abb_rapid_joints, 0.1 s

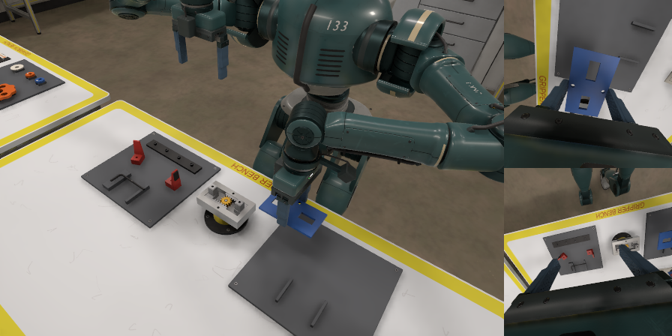R joints 98 44 -62 124 -65 114 -93, 313 -162 1109, 0 0 -100, 0 100 0, 110. L joints 91 44 -93 115 -90 88 -20, 407 157 931, 0 0 -100, 100 0 0, 69. Torso joints 372. Base. Camera 825 345 1459, -60 -42 -68, -59 80 3
T_ROB_R: MoveAbsJ [98.0,44.2,-61.8,124.4,-64.5,113.6,-92.9], vmax, fine, tool0;
T_ROB_R: g_MoveTo 110.0;
T_ROB_L: MoveAbsJ [91.3,44.4,-93.2,114.6,-90.4,87.7,-19.6], vmax, fine, tool0;
T_ROB_L: g_MoveTo 69.1;
Set_torso [372.0];
Set_base [0.0,0.0,0.0];

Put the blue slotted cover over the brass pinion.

T_ROB_R: MoveAbsJ [98.0,44.2,-61.8,124.3,-64.5,113.6,-92.9], vmax, fine, tool0;
T_ROB_L: MoveAbsJ [91.0,38.6,-92.7,111.7,-90.4,87.7,-16.7], vmax, fine, tool0;
T_ROB_L: g_MoveTo 59.2;
